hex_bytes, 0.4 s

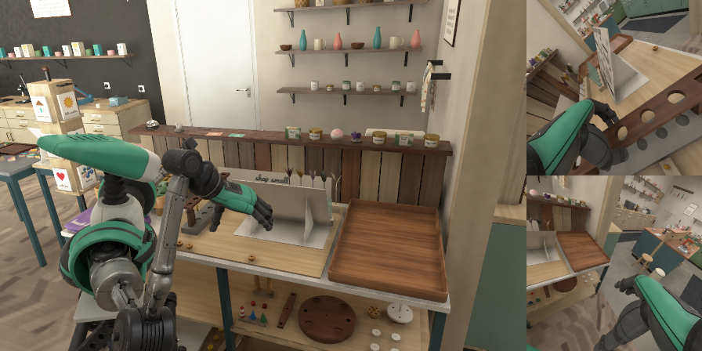R -75 419 704, -7 97 25, 97 1 23, 96, tips 15 -12 123, 21 106 124, 4 106 125, -13 107 122, -28 104 102. L -314 766 1655, 2 100 -3, -93 3 36, 43, tips 15 -17 124, 24 -75 125, 6 -75 125, -10 -43 56, -22 -41 51. Base. Camera 924, -2 40 92, 100 5 0

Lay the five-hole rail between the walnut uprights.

80080080080080080000080080080080080080080080080080080080080080080080280F8327F37F4802B5A800800800800800800800800800800800800800800800800800800
